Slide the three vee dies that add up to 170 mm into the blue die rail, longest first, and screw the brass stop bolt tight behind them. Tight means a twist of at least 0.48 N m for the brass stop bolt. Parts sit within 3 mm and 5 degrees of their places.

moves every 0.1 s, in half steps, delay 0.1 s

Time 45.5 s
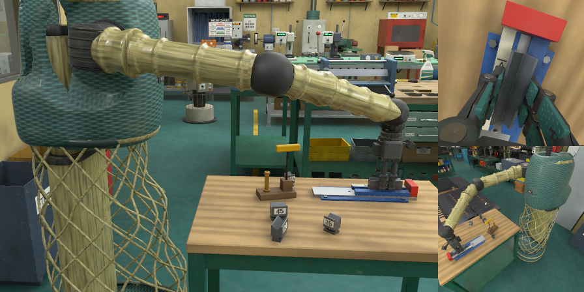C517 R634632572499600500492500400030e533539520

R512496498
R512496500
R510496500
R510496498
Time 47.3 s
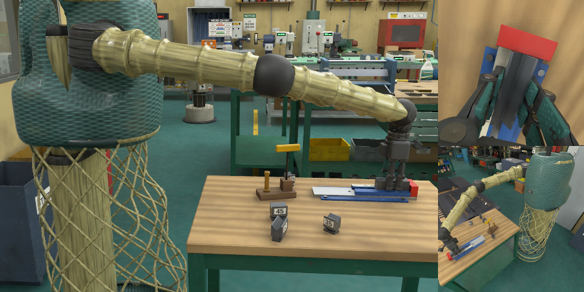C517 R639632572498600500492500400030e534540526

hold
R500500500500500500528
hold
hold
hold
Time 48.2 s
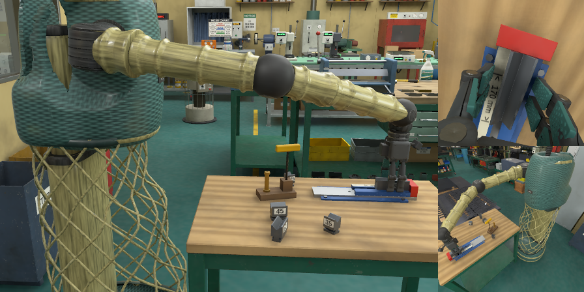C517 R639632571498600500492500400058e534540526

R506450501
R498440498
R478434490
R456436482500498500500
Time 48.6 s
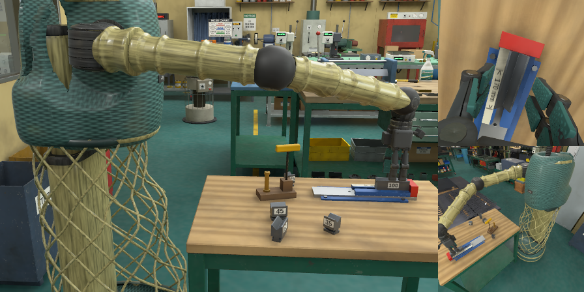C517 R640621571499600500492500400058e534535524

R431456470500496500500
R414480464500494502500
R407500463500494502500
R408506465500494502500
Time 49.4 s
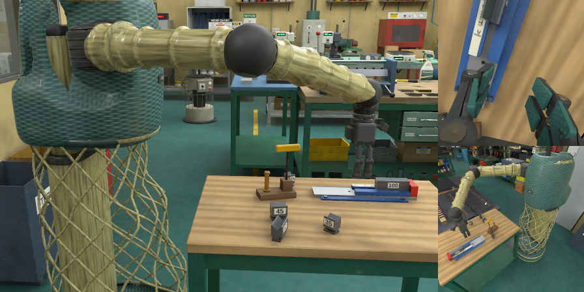C517 R604615557500600499499499400058e517521487

R412504464500494502500e444500429
R412506464500494502500
R410504466500494502500
R410502468500494502500
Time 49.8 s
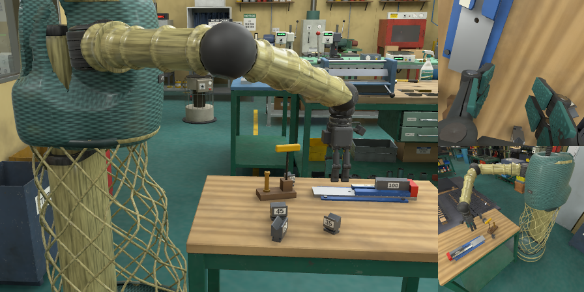C517 R586616549500600499504499400058e505520472

R410502468500494502500
R412500466500494502500
R414498466500492502500
R414498464500492502500e431502446
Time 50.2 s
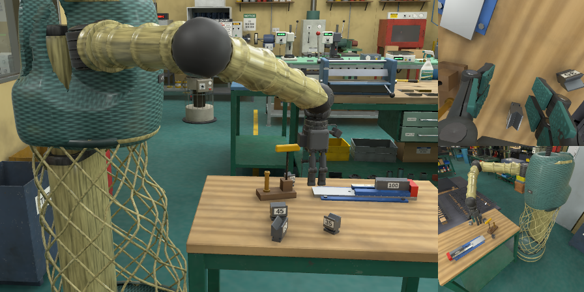C517 R567616542500600499508499400058e493518460

R413502462500494500500
R416506463500496500500
R429514471
R447524478
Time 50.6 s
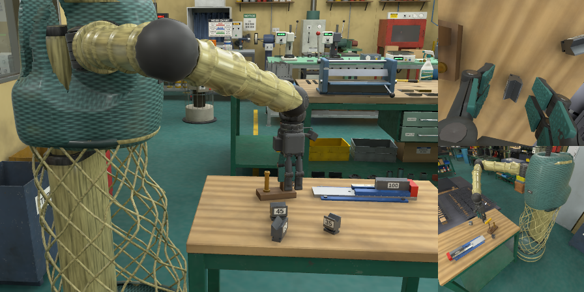C517 R549616535501600500512500401058e477518449

R467530486
R482528491
R493516495
hold
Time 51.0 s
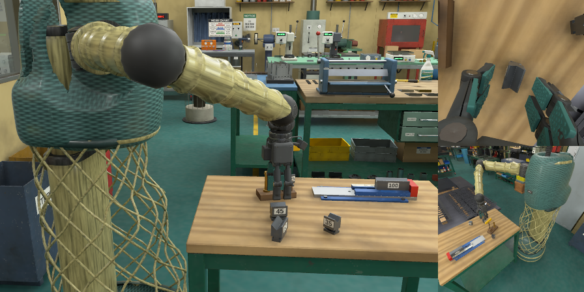C517 R542622532500600500513500401058e471520445

hold
hold
R498502502
R498506500
R498510500
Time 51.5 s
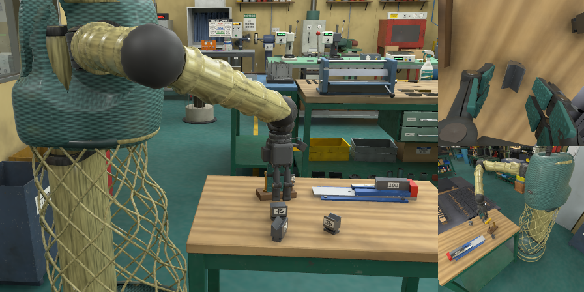C517 R542623532500600500512500401058e471520445

R498510500
R498510500
R498510500500498502500
R500510500
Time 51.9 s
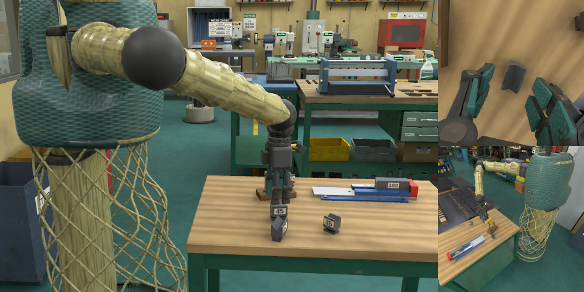C517 R542625532500600500513500401058e471521445

R500510500
R498510500e500510500
R498510500e501512496
R500510498
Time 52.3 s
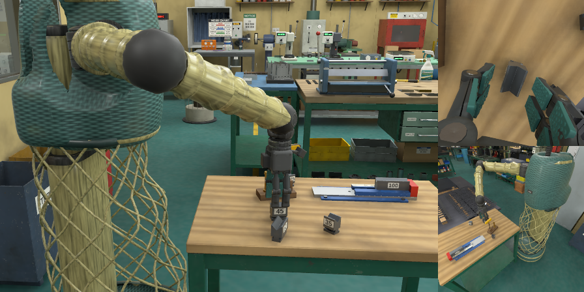C517 R541627531499600500513500401058e472523446

R498512500
R498512500
R498512500
R498512500
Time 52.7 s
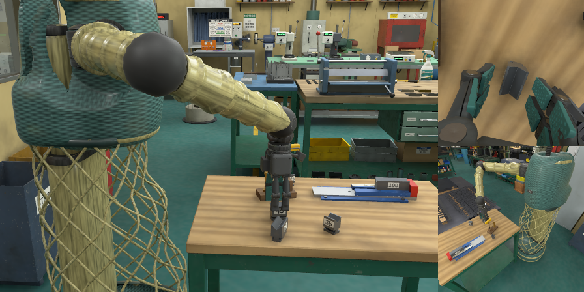C517 R541630531499600500513500401058e472524446

R498512500
R500512500
R500510502
R500510502
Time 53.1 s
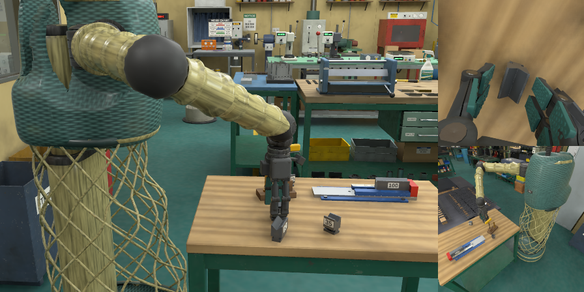C517 R541633531499600500513500401058e472525446

R500510500
R500510500
R500508500
hold
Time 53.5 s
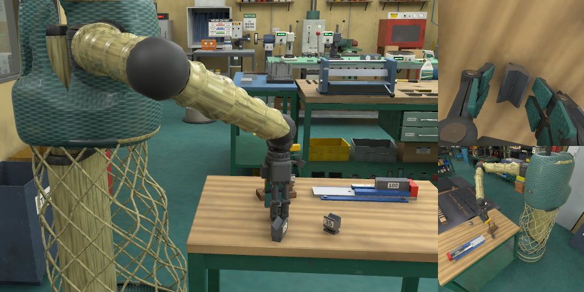C517 R541635531499600500513500401058e473526446

hold
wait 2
R498500500500500500460
R498500500500500500460
R500500502498500500460
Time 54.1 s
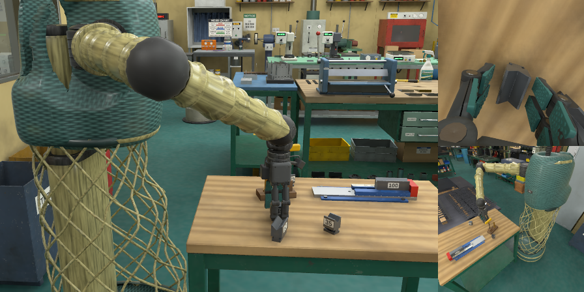C517 R541635531499600500513500401057e473526446

R500500502498500500460
hold
hold
hold
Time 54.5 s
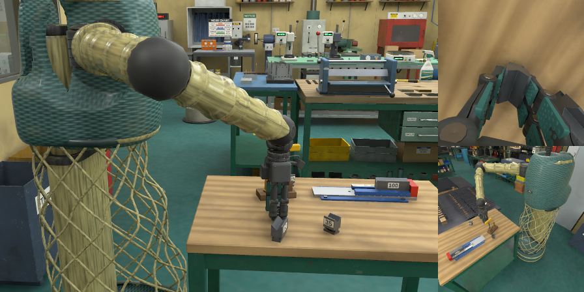C517 R541635531499600499513499401030e473526447

hold
R500486502
R500470502
R507452503
R513444506
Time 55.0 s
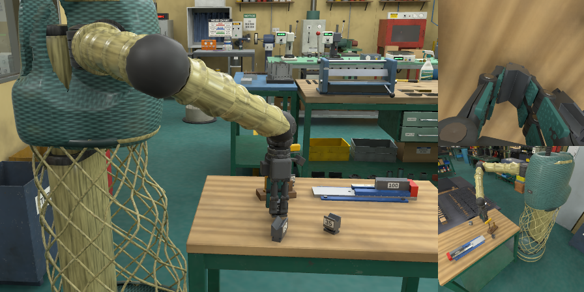C517 R541632531499600499513499401030e473525446

R539450511500502500500e516484509
R563466519500504500500e537494521
R581484527500506500500
R588494532500508498500
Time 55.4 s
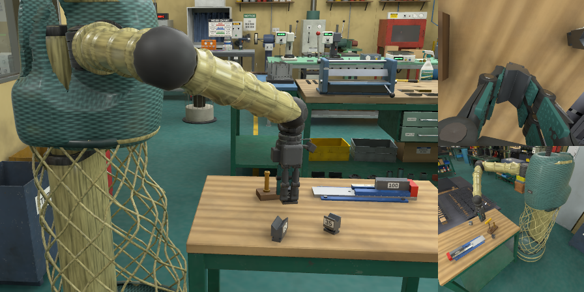C517 R551623533499600499511500401030e476522448

R583498539500508498500
R576498545500508498500
R575498551500508498500
R574498555502508498500
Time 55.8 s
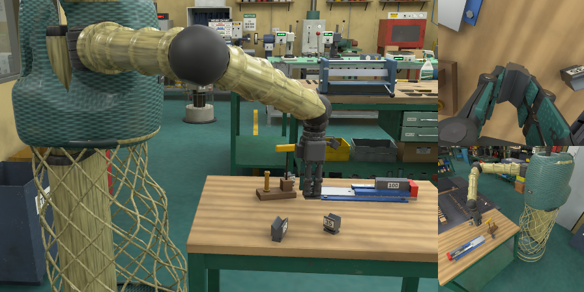C517 R568623542499600499505499400030e491521459

R568498558500508498500e557514552
R561498562500508498500e556516557
R558498566500508498500e556508560
R554500571500508498500
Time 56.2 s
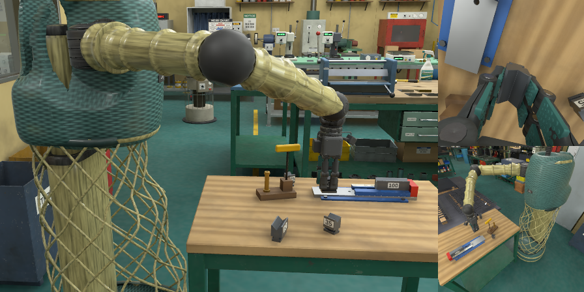C517 R583623554499600500499500400030e505524471

R553498573500508498500
R549502574502508498500
R541508563
R530516551500502498500
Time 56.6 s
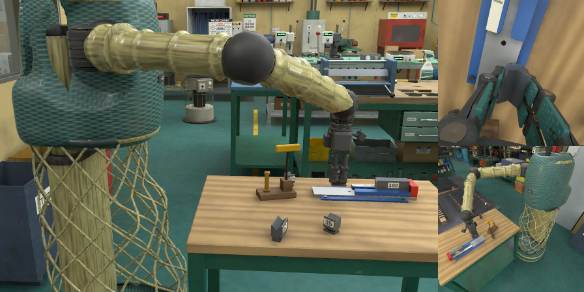C517 R594624569499600500494500400030e516525485

R518522531
R507524517
R501514504
hold
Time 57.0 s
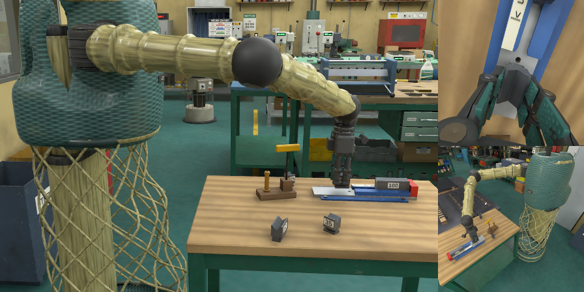C517 R598630575499600500493500400030e521528493

hold
hold
R500496502
hold
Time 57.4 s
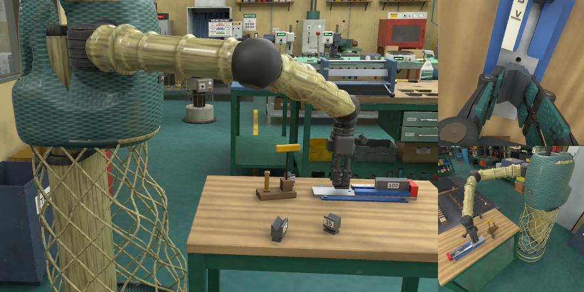C517 R598630575500600500493500400030e521529493

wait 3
R500496502
hold
R502496500
R502498498
R502500498
R504502499502502500500
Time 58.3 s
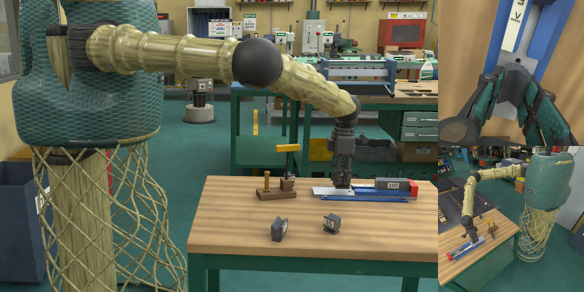C517 R598629575500600500493500400030e522529493

R504504499
R502504498
R500504498
R500504500
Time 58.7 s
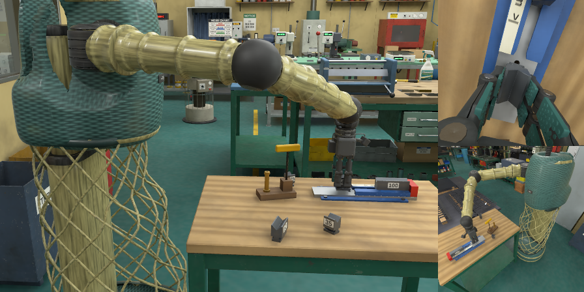C517 R599631575500600501492501400030e521530493

R500504502
R500502502
R498500500
R498500500
